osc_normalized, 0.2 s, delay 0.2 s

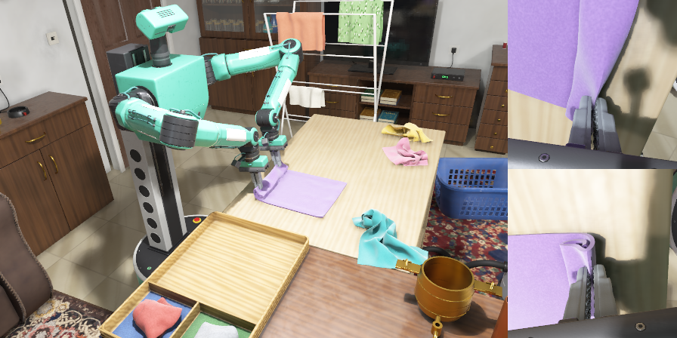R 500 -79 826, 18 0 -98, -98 -4 -18, 5. L 497 103 827, 18 2 -98, -98 -4 -18, 4. Base. Camera 1141 -1219 1668, -43 75 -51, 88 46 -7

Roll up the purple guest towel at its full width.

[0.064, -0.003, 0.014, -0.016, 0.195, 0.000, 1.00, 0.065, 0.005, 0.009, -0.014, 0.199, -0.002, 0.98, 0.000, 0.000, 0.000]
